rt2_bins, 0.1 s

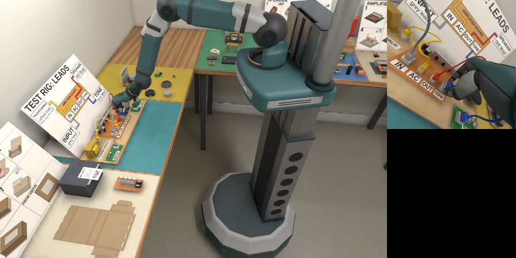R 639 -225 848, 7 -7 -100, 94 -33 9, 5, tips 15 34 124, 15 64 125, 7 44 63. Base. Camera 425 836 1711, -9 -72 -69, -99 14 -2

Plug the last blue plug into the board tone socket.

0 128 128 127 129 129 128 255 128 128 128 128 128 128 128 128 128 128 128 128
